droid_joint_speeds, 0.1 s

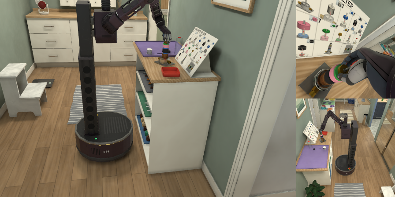R joints 134 13 -137 110 95 -73 134, 487 -100 1033, 0 0 -100, 60 -80 0, 22, tips 14 23 104, 20 56 104, 5 58 105, -8 34 52, -17 33 47. Torso joints 654. Base. Camera -31 -1793 1463, 20 86 -46, 98 -21 5

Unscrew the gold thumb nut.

[-0.31, 1.15, 0.49, 0.54, -1.23, 0.42, -1.75, 0.92, -0.007, -0.021, 0.014, 0.000, 0.000, 0.000, 0.000, 0.000, 0.000, 0.000, 0.000, 0.000, 0.000, 0.000, 0.000, 0.000, 0.000, 0.000, 0.00]
